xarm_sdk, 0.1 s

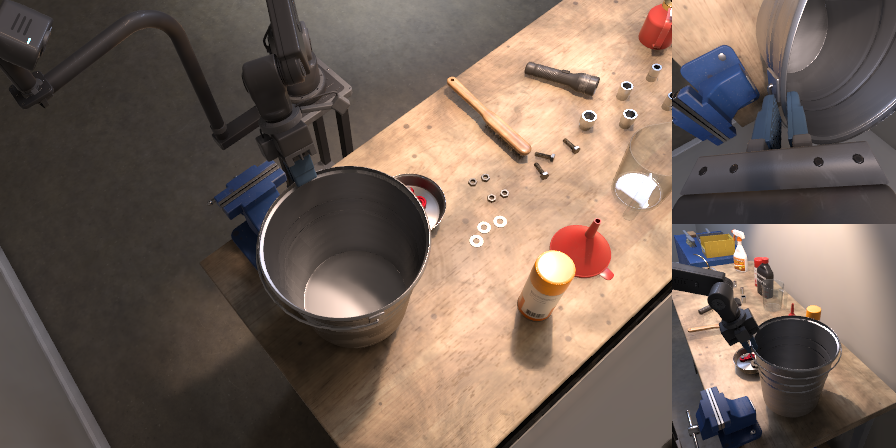R 375 -225 264, 38 -6 -92, 91 -13 39, 11. Camera 897 -462 1067, -44 24 -87, 62 78 -10
arm.set_servo_cartesian([374.6, -224.9, 264.3, 157.1, 0.3, 81.6])
arm.set_gripper_position(100)

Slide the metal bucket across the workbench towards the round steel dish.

arm.set_servo_cartesian([364.4, -222.9, 261.2, 156.7, 0.0, 81.5])
arm.set_gripper_position(272)
